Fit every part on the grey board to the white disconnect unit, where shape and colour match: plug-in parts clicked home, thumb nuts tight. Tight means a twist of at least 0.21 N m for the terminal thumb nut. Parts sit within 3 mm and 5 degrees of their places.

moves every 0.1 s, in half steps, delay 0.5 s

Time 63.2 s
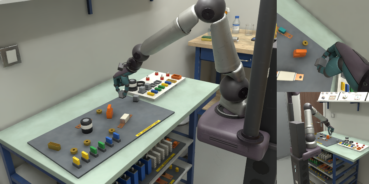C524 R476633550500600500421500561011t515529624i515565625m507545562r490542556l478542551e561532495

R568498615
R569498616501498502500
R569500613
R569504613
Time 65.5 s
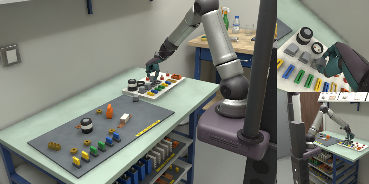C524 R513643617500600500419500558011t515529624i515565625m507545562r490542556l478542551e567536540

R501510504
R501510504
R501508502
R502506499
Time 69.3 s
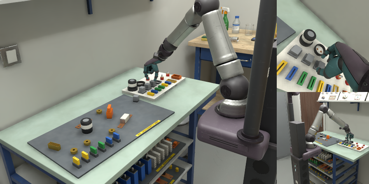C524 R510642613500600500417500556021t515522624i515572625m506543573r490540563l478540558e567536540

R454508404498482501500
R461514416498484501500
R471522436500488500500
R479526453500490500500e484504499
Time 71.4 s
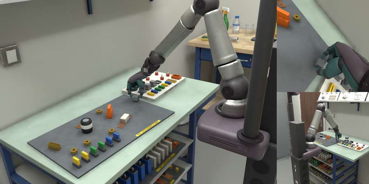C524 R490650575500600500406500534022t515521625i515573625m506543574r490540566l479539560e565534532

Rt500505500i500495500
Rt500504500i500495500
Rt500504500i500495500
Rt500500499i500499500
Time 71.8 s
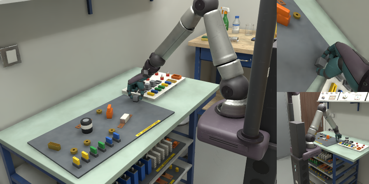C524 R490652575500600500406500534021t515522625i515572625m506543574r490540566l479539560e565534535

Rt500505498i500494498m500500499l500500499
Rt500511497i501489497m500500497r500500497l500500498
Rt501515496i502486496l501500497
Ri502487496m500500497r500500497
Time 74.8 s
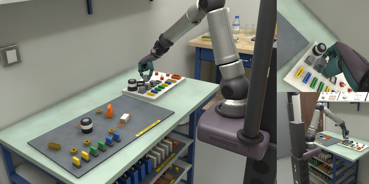C524 R505634602500600500412500547011t515529624i515565625m506545562r490543556l478542551e570531529

R525542536501508502500
R512530516
hold
R502502499502500499500
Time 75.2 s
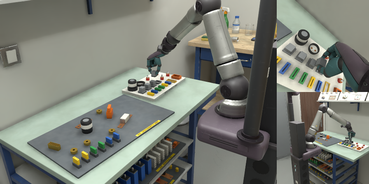C524 R517636621500600499416500555011t515529624i515565625m506545562r490543556l478542551e569535539

hold
hold
R502510499500502500500
R502522499
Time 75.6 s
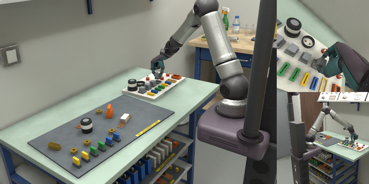C524 R521643627500600500419500558011t515529624i515565625m506545562r490543556l478542551e568539546

R500522497
hold
hold
R502498499
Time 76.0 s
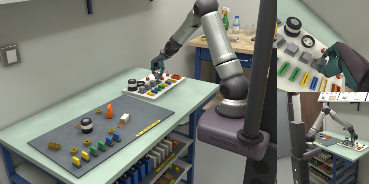C524 R521643627500600500419500558011t515529624i515565625m506545562r490543556l478542551e568539546

hold
hold
R501502502
R501506504
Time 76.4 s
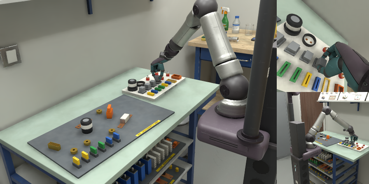C524 R521646627500600500419500559011t515529624i515565625m506545562r490543556l478542551e568540548

R501508504
R501508504
R501508502
R502508499
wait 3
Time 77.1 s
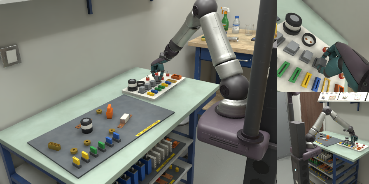C524 R521647628500600500419500559011t515529624i515565625m506545562r490543556l478542551e568541549

R503508498t503522493i503479493m500500501
R505512496t504532488i505470487
R506516495t505532487i506470486
R506520495t504532487i506469486
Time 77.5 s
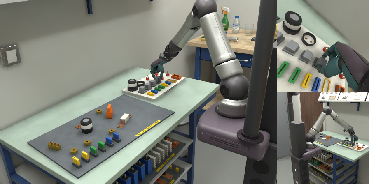C524 R521648628500600500419500559011t515529624i515565625m506545562r490543556l478542551e568541550

R506524495m500500499
R506526495
hold
R506516495
hold
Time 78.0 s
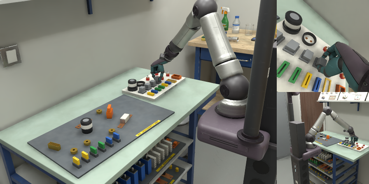C524 R521649628500600500419500559010t515530624i515565625m506545563r490543556l478542551e568541550

hold
R503510498t502516495i503483495
R500504500t500499500i500499500
R500502500t500498500i500502500
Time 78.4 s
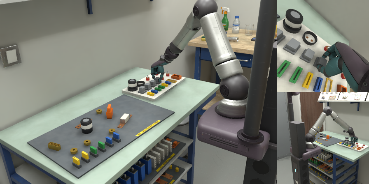C524 R521650628500600501419499559009t515531624i515565625m507545562r490543556l478542551e569542551

Rt500496500i500504500
Rt500497500i500504500
hold
Rt500497500i500501500m500499502r500499501l500499501
Rm500499506r500500503l500499504
Rr500499504l500499503
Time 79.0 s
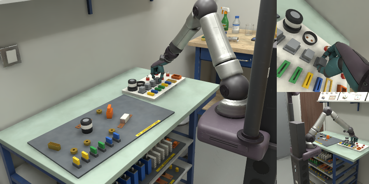C524 R521650628500600500419500559013t515528624i515567625m506545562r490543556l478542551e568542551

R500488497m500500506r500498507l501499505
R500468497m500500502l501499504
R493448488m500500502r500499505l501499504
R481432469m500500502r500500502l500500502
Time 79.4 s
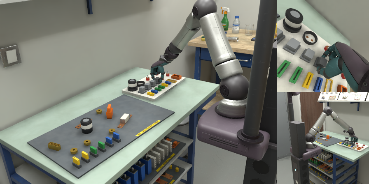C524 R521651628500600500419500559018t515525624i515570625m506544564r490542557l478541552e568542551

R466434443500502500500t500496500i500503500
R450446418m500500502r500500501l500500501
R438466399m500500502
R432482388m500500502
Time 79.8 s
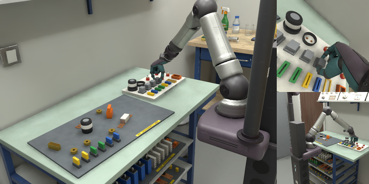C524 R520647628500600500419500559019t515524624i515570625m507544570r490540564l479539558e568541550

R431492384500502500500e487480427
R433498383e485484428
R434498381e485488431
R437500382e486492433
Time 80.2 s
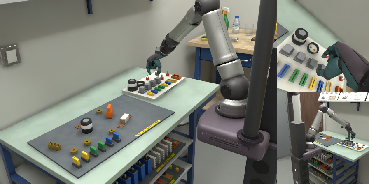C524 R514637617500600500420500559023t515520624i515573625m507544572r490540566l479539559e568536539

R437498382
R439500381500502500500
R438498379
R439498378
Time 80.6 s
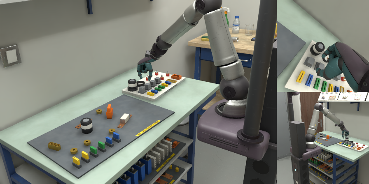C524 R501636597500600500420500560024t515520624i515574625m507544574r490540566l479539560e566532526

R439498378
R442500378498502501500
R444500377
R445498376
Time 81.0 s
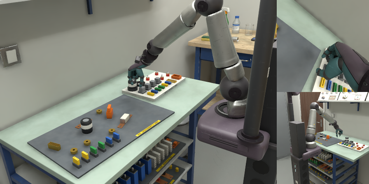C524 R490636576500600500421500561024t515520624i515574625m507544574r490540566l479539560e564530513

R445498376500502500500
R448498376e487536397
R449498375
R451498374
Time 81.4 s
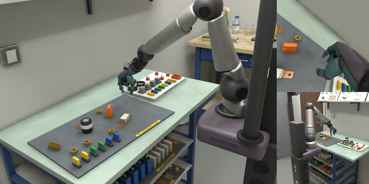C524 R479636554500600500421500562024t515520624i515574625m507544574r490540566l479539560e560532498

R452498375
R454498377500502500500
R454500374
R455500373
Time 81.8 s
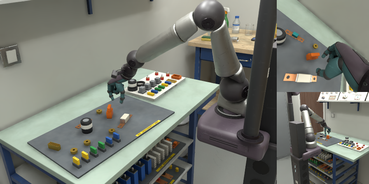C524 R468636532500600500422500562024t515520624i515574625m507544574r490540566l479539560e557536481

R457500372
R458498373498502501500
R458498373
R461498374e490558447
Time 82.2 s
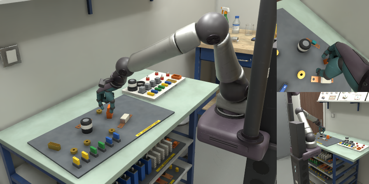C524 R459635509500600500422500563024t515520624i515574625m507544574r490540566l479539560e557544466

R463500372
R464502374500500500500
R466508380
R470518392500502500500
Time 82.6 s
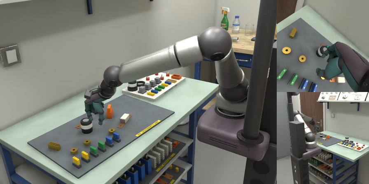C524 R451635486500600500423500564024t515520624i515574625m507544574r490540566l479539560e556552454

R477528414
R485538438
R493534465
R498520484
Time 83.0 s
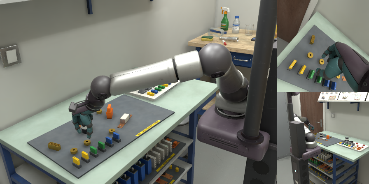C524 R444636463500600500423500564024t515520624i515574625m507544574r490540566l479539560e554562445

R500506497
hold
hold
hold
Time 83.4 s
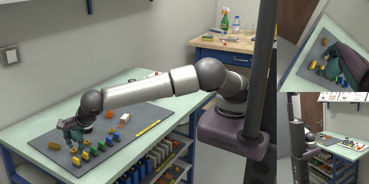C524 R440641449500600501424500565024t515520624i515574625m507544574r490540566l479539560e550572441

hold
hold
R502496503
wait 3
R503510500
R502520499
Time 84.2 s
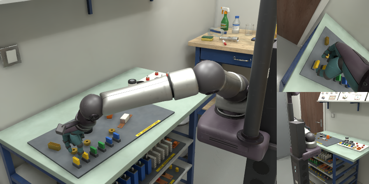C524 R439643447500600500424500565024t515520624i515574625m507544574r490540566l479539560e550574440

R502528499
R503526500
R504524502
R503522500
R503514500
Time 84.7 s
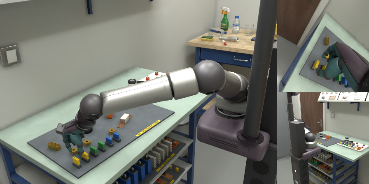C524 R439643448500600500424500565024t515520624i515574625m507544574r490540566l479539560e550574440

hold
hold
Rt500504500i500496500
hold
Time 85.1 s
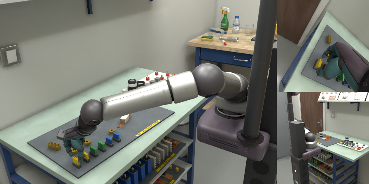C524 R440648448500600500424500565024t515520624i515574625m507544574r490540566l479539560e549576439

Ri500496500
Rt500503500i500496500
Ri500496500
Rt500503500i500495500
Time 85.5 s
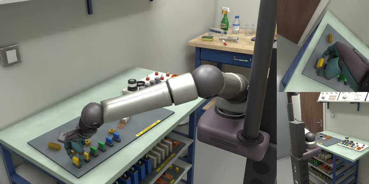C524 R440650447500600500424500565024t515520624i515573625m507544574r490540566l479539560e549577439

Rt500503500i500495500
Rt500502500i500497499
Rt500507499i501492498m500500498r500500498l500500498
Rt501513497i502487496m500500497r500500497l501500497
